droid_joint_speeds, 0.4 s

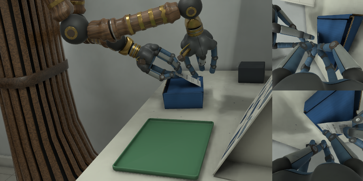R joints -39 18 27 86 15 -92 -97, 653 54 929, 7 42 -91, -37 85 36, 0, tips 0 27 161, 32 5 189, -1 35 190, -32 4 189. L joints -26 -19 -13 106 -57 -52 111, 548 60 921, 85 13 -50, -25 -75 -61, 1, tips 0 12 175, 10 1 175, 0 -10 175, -10 1 175. Torso joints 578. Base. Camera 836 -1153 1254, -35 89 -30, 94 34 -9

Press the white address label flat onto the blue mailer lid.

[-0.03, -0.01, -0.03, -0.09, 0.00, 0.12, 0.03, 1.00, 0.000, 0.000, 0.000, 0.000, 0.000, 0.000, 0.000, 0.000, 0.000, 0.000, 0.000, 0.000, 0.01, -0.01, -0.03, -0.15, -0.13, 0.07, 0.19, 1.00, 0.000, 0.000, 0.000, 0.000, 0.000, 0.000, 0.000, 0.000, 0.000, 0.000, 0.000, 0.000, 0.000, 0.000, 0.000, 0.000]
